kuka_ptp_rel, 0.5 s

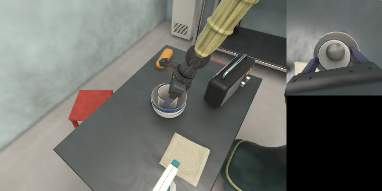R joints -23 46 0 114 12 -2 -12, 551 208 126, 35 14 -92, 39 -92 0, 94. Torso joints 681. Camera 331 593 668, 43 -46 -77, -79 -61 -8

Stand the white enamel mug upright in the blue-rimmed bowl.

PTP_REL {A1 -0.28, A2 -2.92, A3 -0.33, A4 1.97, A5 0.02, A6 0.91, A7 0.11}
GRIP(97.6)
